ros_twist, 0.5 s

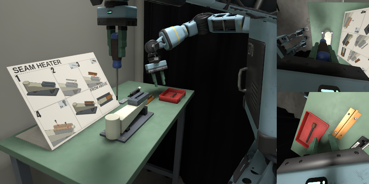R 457 -310 936, -29 7 -96, 78 60 -19, 36. L 464 185 1167, 1 0 -100, 95 -32 1, 29. Base. Camera 206 681 1239, 34 -88 -33, -93 -36 1

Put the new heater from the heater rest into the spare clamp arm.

right_twist: {linear: {x: 0.099, y: -0.030, z: 0.012}, angular: {x: 0.34, y: -0.30, z: 1.71}}
right_gripper: {position: 0.036}
left_twist: {linear: {x: 0.000, y: 0.000, z: 0.000}, angular: {x: 0.00, y: 0.00, z: 0.00}}
left_gripper: {position: 0.000}
cmd_vel: {linear: {x: 0.000, y: 0.000}, angular: {z: 0.000}}
